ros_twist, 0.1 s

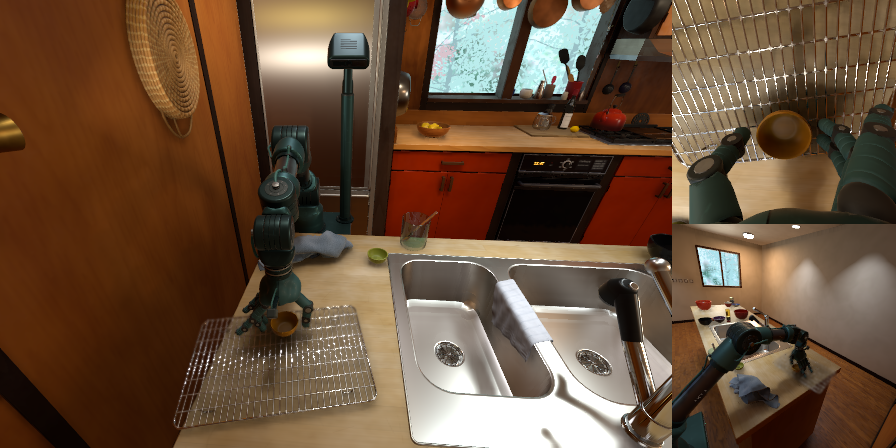R 723 56 971, 7 1 -100, 9 -100 0, 83, tips 0 -52 145, 35 98 133, 12 50 147, -12 49 147, -35 100 132. Camera 1212 213 1552, -85 -5 -52, -7 100 0

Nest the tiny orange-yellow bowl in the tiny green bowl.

twist: {linear: {x: 0.000, y: 0.000, z: 0.000}, angular: {x: 0.00, y: 0.00, z: 0.00}}
gripper: {position: 0.081}
thumb: {thumb_x: 0.000, thumb_y: 0.023, thumb_z: 0.000}
index: {index_x: 0.000, index_y: -0.012, index_z: 0.013}
middle: {middle_x: 0.000, middle_y: -0.014, middle_z: 0.000}
ring: {ring_x: 0.000, ring_y: -0.014, ring_z: 0.000}
little: {little_x: 0.000, little_y: 0.000, little_z: 0.000}
